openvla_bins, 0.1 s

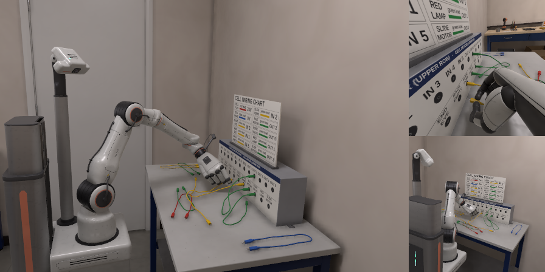R 125 237 1509, 58 75 31, 24 21 -95, 0, tips 24 52 155, 26 77 157, 9 64 89, -15 61 80, -31 59 73. Base. Camera 573, 4 -98 -20

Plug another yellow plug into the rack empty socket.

128 128 128 126 128 136 0 128 128 128 128 128 128 128 128 128 128 128 128 128 128 128 128 128 128
